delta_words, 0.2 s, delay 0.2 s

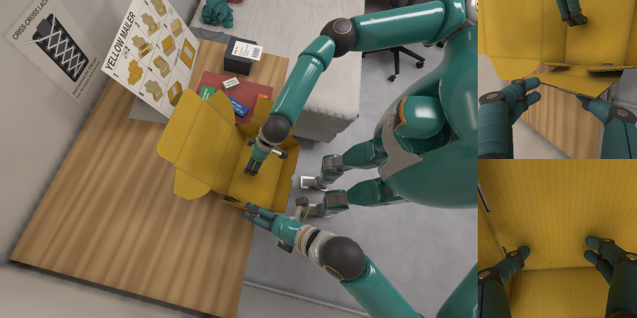R 86 721 267, -14 99 2, -30 -2 -96, 78, tips 0 -48 146, 12 47 147, -12 46 146. L 76 589 59, -56 73 39, 71 67 -22, 48, tips 0 33 145, 12 -32 147, -12 -32 147. Base. Camera 741, 5 94 34, 100 -5 0

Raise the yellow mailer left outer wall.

R down 15 away 1 tipaway 0 open 3t500501501i500508500m500500500 L right 16 down 6 away 78 tipaway 0 close 1t500499500i500500500m500500500 B500500500
